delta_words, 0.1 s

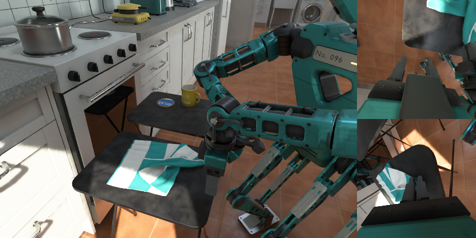R 119 555 613, -47 83 29, 71 56 -44, 9. L 99 455 415, -1 100 0, 33 0 94, 52. Camera 1160, 1 53 85, 100 -1 0

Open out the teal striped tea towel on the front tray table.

R right 5 up 5 near 4 tipaway 0 open 17 L right 0
